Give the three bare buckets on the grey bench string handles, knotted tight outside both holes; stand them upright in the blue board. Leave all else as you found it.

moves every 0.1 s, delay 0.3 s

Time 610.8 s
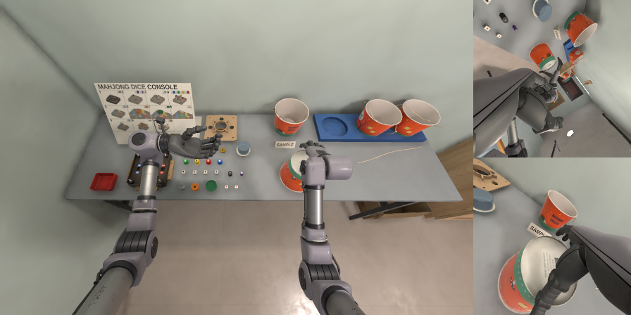C562 R573668331500600500510500600096t515469612i528625612m505625613r482625609l456620588e558649234 L481614333580439500439420501044t515482624i523424625m505424625r487424621l466423610e431639253 E500562

Rt500501500i500499499m500500498
Rt500506503
Rt500508505i501502498m500500499
Rt500508505i500499501m500497502r500498501l500499500
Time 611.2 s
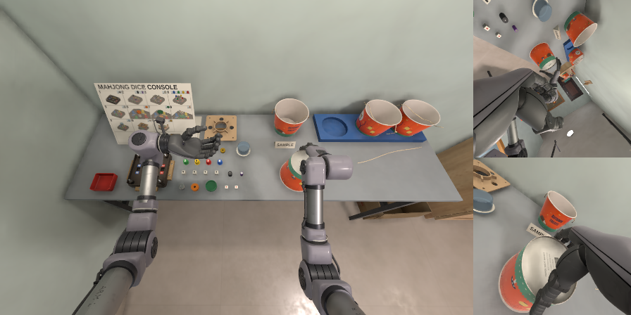C562 R573668331500600500510500600096t515470614i527616619m505618619r483614617l459609598e558649234 L481614333580439500439420501044t515482624i523424625m505424625r487424621l466423610e431639253 E500562

Rt499503502i500496503m500497502
Rm500496502
Rm500497501
Rt500502501i500497501
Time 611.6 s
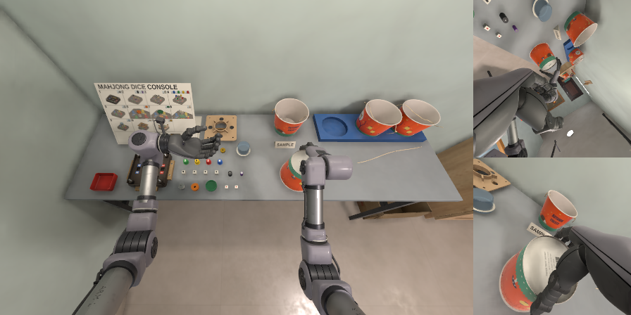C562 R573668331500600500510500600096t515476618i527618617m505619618r483614618l459606600e558649234 L481614333580439500439420501044t515482624i523424625m505424625r487424621l466423610e431639253 E500562

hold
Rt500503501i500497501r500498501
Rt500504501i500497501
Rt500512503i499490505m500490505l500501499
Rm500491505l501498501
Ri499491505r500498501l501497502
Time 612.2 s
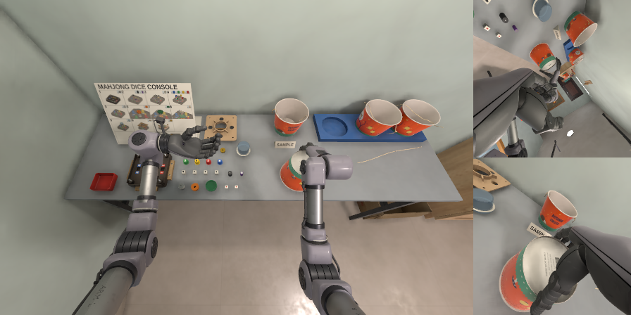C562 R573668331500600500510500600096t515476618i527616618m505617618r483612619l460604602e558649234 L481614333580439500439420501044t515482624i523424625m505424625r487424621l466423610e431639253 E500562

R500502499500500500500
hold
Rt501509503i500492503r500499500
R500501500
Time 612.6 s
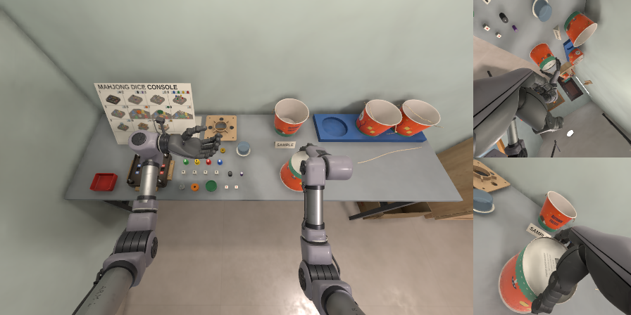C562 R573668332500600501510499600096t515480618i527613620m505614622r483611619l461600604e558650233 L481614333580439500439420501044t515482624i523424625m505424625r487424621l466423610e431639253 E500562

R500500500
R500499500
R500496500
R500494500
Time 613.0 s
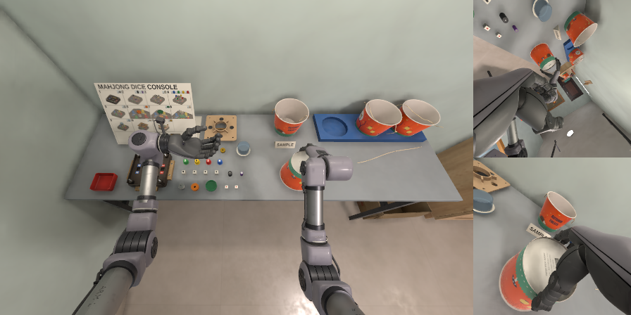C562 R573668331500600501510499600096t516482620i527613621m505614622r484610619l461601604e558650233 L481614333580439500439420501044t515482624i523424625m505424625r487424621l466423610e431639253 E500562

R500493500t499505501i500493503
R500494500
R500496500
R500497501
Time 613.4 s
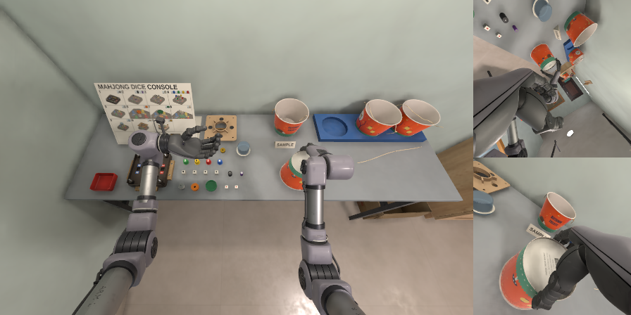C562 R573666331500600500510500600096t516484620i527612621m505613622r484610619l461601604e558649234 L481614333580439500439420501044t515482624i523424625m505424625r487424621l466423610e431639253 E500562

Rt499505501i501493502
Ri501494502
Ri501494502
Ri501495502m499496501
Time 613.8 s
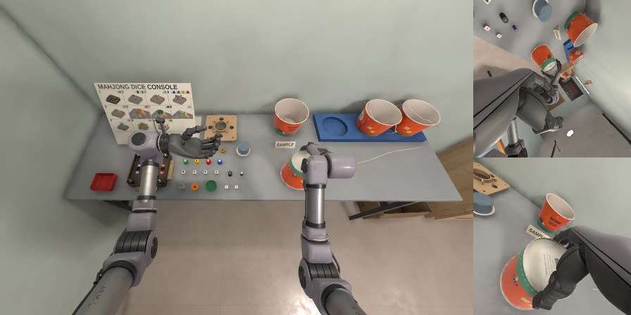C562 R573664331500600500510500600096t515484620i526611622m505612623r484610619l461601604e558649235 L481614333580439500439420501044t515482624i523424625m505424625r487424621l466423610e431639253 E500562

R500497500i501495502m499496501 Lt500497500i500503500m500503500r500503500l501502500
R500493500i501495502m499497501 Lt500495500i500502500m500501500l501503500
R500484500i501495501m499497500 Lt500499500i500501500r500501500l500501500
R500474500i501495501m499497500 Lt500499500i500501500m500501500r500501500l500501500
R500467500t500503501i501495501m499497500 Lt500496500i500503500m500502500l500501500
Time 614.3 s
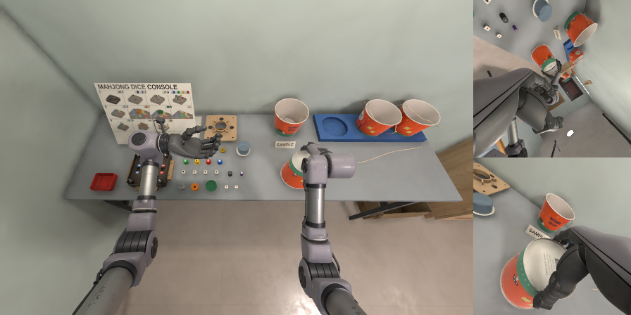C562 R573664331500600500510500600096t514485620i526610622m505611623r484610619l461601604e558649235 L481614333580439500439420501043t515482624i523424625m505424625r487424621l466423610e431639253 E500562

R500463500i501496502m499497501 Lt500500501i500501500m500500501
R499464500500498500500i501496502m499497501 L501501500t500495500i500502500m500501500
R498469500502495500500i501496502m499497501 L504503501t500502500i500499500
R495475499505489501500t500504501i501495502m499497501 L508508501t500503500i500498500m500500499r500499500l500499500
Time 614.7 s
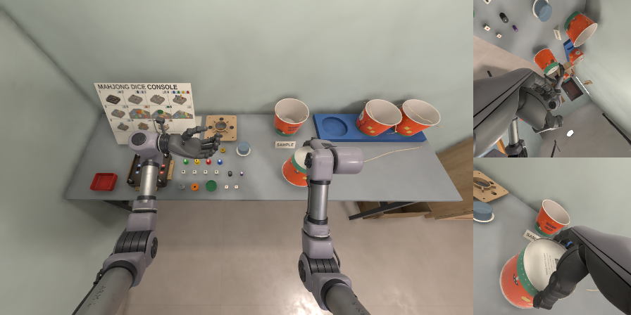C562 R573654331500600500510500599096t514485621i526609622m505611622r484610619l461601604e558647239 L481614333580439500439420501038t515479624i523427625m505426625r487426621l466425610e431639253 E500562

R492484498508483502500i501495502m499497501 L513513502m500499500
R489491498510478502500i501495502m499497501 L517517503i500499500
R488495498512475503500i502495502m499497501 L519518503
R488496498513473504500i502495502m498497501 L520520504
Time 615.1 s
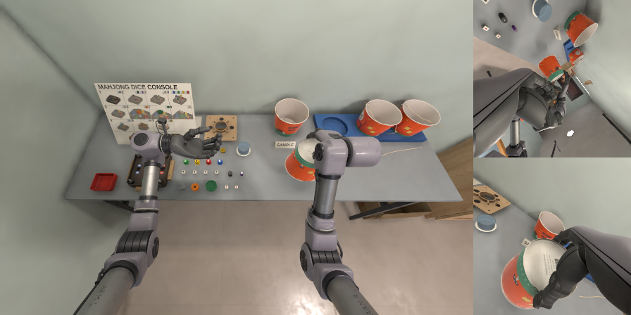C562 R571641331499600504502496600096t514485621i526609622m505611623r484610619l461601604e560644245 L483615333580439500439420501036t515478624i523427625m505427625r487426621l466426610e433639253 E500562

R489496498512473505500i502495501m498498500 L520520504500500500500
R489495499511473506500i502495501m498498500 L520520504
R489495500510473508500i502496501m498498500 L520519504
R490495500510473510500i502496502m498497501 L520519504
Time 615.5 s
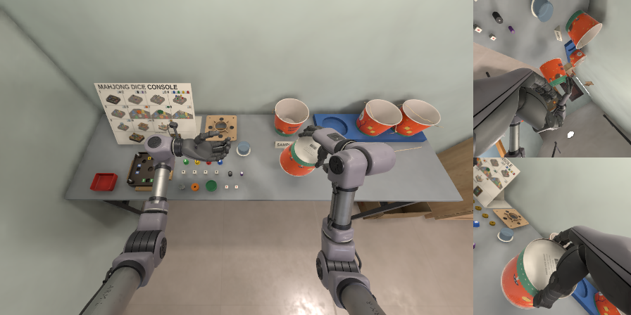C562 R566637331492598519468480592096t515486621i526609623m505610623r484610619l461601604e572646238 L490623334579439500439421501040t515480625i523426625m505426625r487426621l466425610e438640253 E500562

R491495500510473510500i502496502m498497501 L519519504
R492494500508474511500i502495502m498497501 L518518503
R493493501507473512500i502494502m498497501 L516516503
R496493502506474512500i502494502m498497500 L513513503
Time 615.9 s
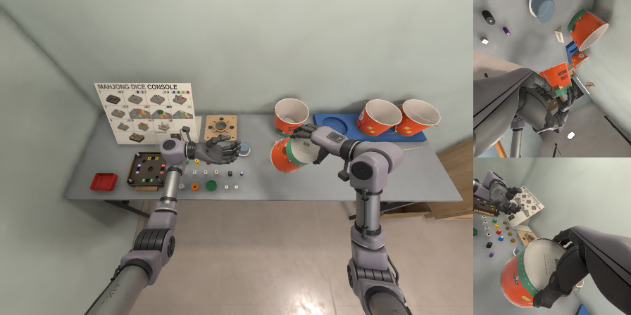C562 R560635331471592527435460565096t515486621i526609622m505610623r484610619l461601604e595640234 L500632336579439500439421501040t515480625i523426625m505426625r487426621l466425610e445639255 E500562

R498492503505473513500i502495501m498497500 L511512503500500500500
R498492503503474513500t500504501i502495501m498497500 L510510502
R498492503503475512500i502496501m498498500 L509509502
R498494502503479510500i502496502m498498501 L507507501
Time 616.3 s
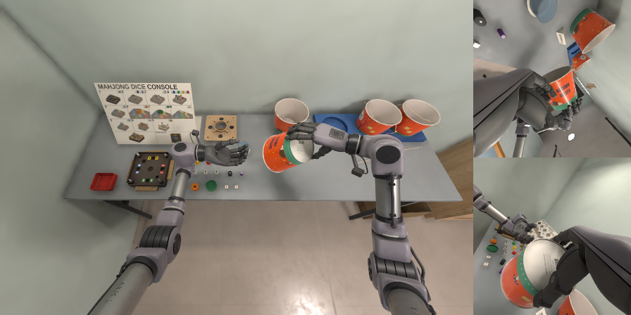C562 R557632331448583521424444532096t515486621i526608623m505610623r484610619l461601604e600632242 L506639337579439500439421501040t515480625i523426625m505426625r487426621l466425610e449637257 E500562

R498496501501486507500i502496502m498497501 L505505501
R499498501500492504500i502495502m498497501 L503503500
Ri502495502m498497501
R500500500i502495502m498497501
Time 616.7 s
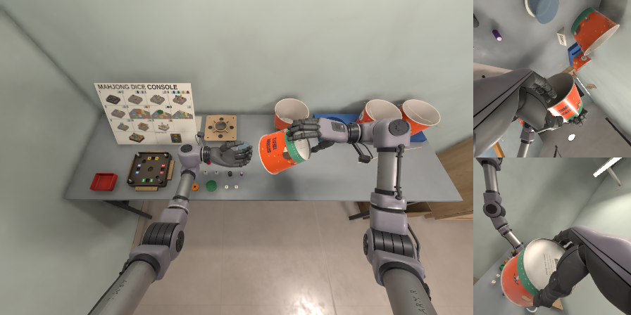C562 R555628331432573505427432506096t515487621i526609622m505610623r484610619l461601604e596627253 L509642338579439499439421501040t515480625i523426625m505426625r487426621l466425610e450636258 E500562

Ri502495502m498497501
Ri502495502m498498500
Ri502495502m498498500
Ri502495502m498498500
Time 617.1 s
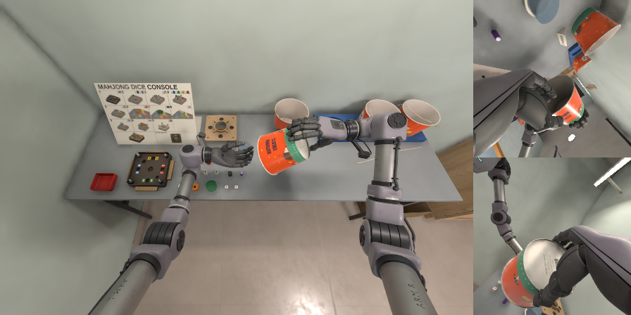C562 R555628331429570500430429500096t515487621i526609623m505610624r484610619l461601604e595625256 L510643338579439499439421501040t515480625i523426625m505426625r487426621l466425610e451636258 E500562

Ri502494501m498498500 L502499501
Ri502494501m498498500 L506499501
Ri502495501m498498500 L511497501
Ri503496502m498498501 L515495501
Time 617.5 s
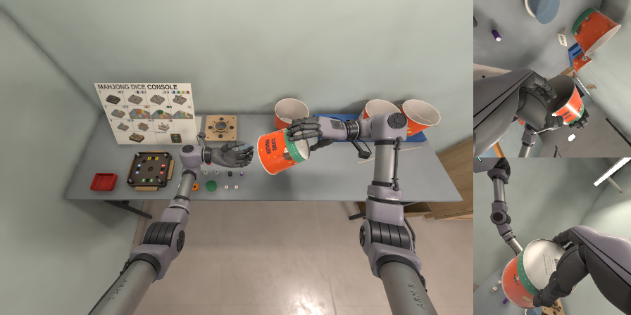C562 R555628331429570500430429501096t515487621i526609623m505610624r484610619l461601604e595625256 L510643338579439499439421501040t515480625i523426625m505426625r487426621l466425610e451636258 E500562

Ri503496502m498497501 L516493501
Ri502496502m498497501 L516492501
Ri502495501m498498500 L515492500
Ri502495501m498498500 L514491500
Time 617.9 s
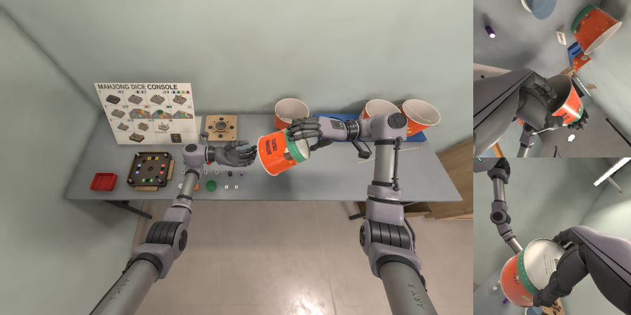C562 R555628331429571500429429501096t515487621i526608623m505610623r484610619l461601604e595625256 L514642338579439500439421501040t515480625i523426625m505426625r487426621l466425610e453635259 E500562

Ri503495501m498498500 L512491500
Ri503496502m498498501 L511491500
Ri503496502m498497501 L509493500
Ri503496502m498497501 L506496500
